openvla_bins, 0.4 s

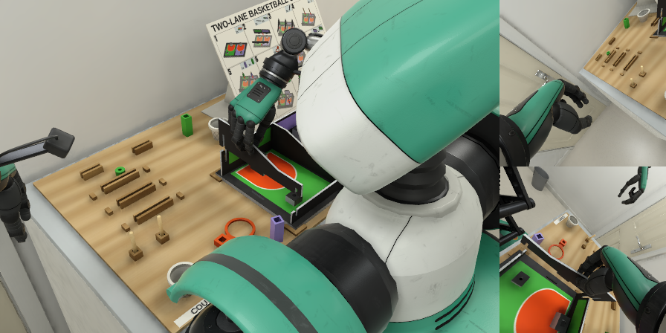R 4 -41 965, -12 75 65, -66 44 -61, 1, tips 15 39 124, 21 55 125, 4 54 125, -10 40 66, -22 39 60. L -321 79 649, 0 78 62, 41 57 -71, 24, tips 15 -27 124, 24 -67 125, 6 -66 125, -10 -40 66, -22 -40 59. Base. Camera 707, 0 -78 -62

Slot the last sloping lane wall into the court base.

129 133 132 128 128 128 0 128 128 128 128 128 128 128 128 128 128 128 128 128 128 128 128 128 128 128 128 128 65 128 128 128 128 128 128 128 128 128 128 128 128 128 128 128 128 128 128
